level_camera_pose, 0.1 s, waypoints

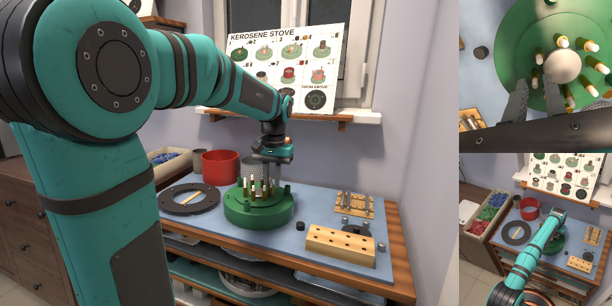R 118 328 716, -1 100 1, -90 -1 43, 22. Camera 449, -1 31 95, 100 3 0
R530582429499600501410499543022

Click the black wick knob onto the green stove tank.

R530579429500600500410500543022
